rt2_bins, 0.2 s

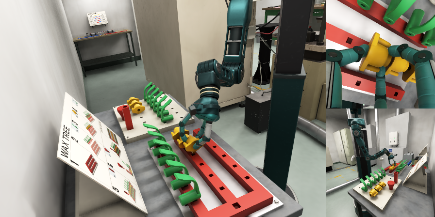R 161 471 938, 35 31 -89, 70 -71 3, 33, tips 0 -28 151, 20 12 151, -20 11 151. Base. Camera -58 1035 1369, 43 -78 -44, -90 -43 -13

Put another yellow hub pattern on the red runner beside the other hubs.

0 128 128 127 128 125 128 224 128 133 126 123 126 125 133 125 125 128 128 128
